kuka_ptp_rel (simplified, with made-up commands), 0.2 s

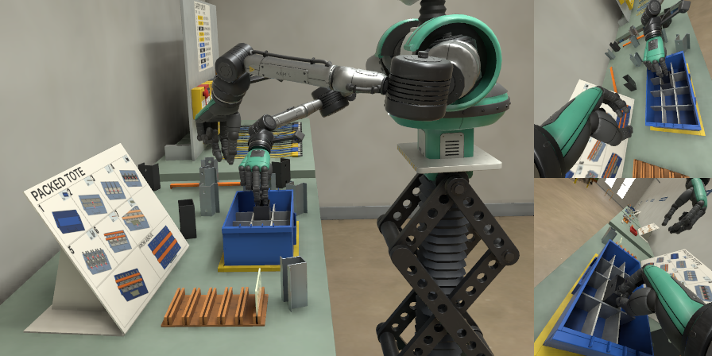R joints 59 36 -77 95 98 -41 -46, 432 44 98, 2 27 -96, 8 96 27, 0, tips 15 41 124, 24 51 126, 6 53 125, -10 43 56, -22 42 51. L joints 79 71 -71 99 108 -66 -35, 484 265 263, 0 0 -100, -51 86 -1, 24, tips 15 -27 124, 24 -67 125, 6 -66 125, -10 -40 66, -22 -39 59. Torso joints 357. Base. Camera 329 1396 507, 6 -97 -25, -100 -5 -4

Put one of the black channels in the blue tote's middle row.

R: PTP_REL {A1 -0.40, A2 -0.15, A3 -0.01, A4 -0.36, A5 -0.01, A6 0.18, A7 -0.48}
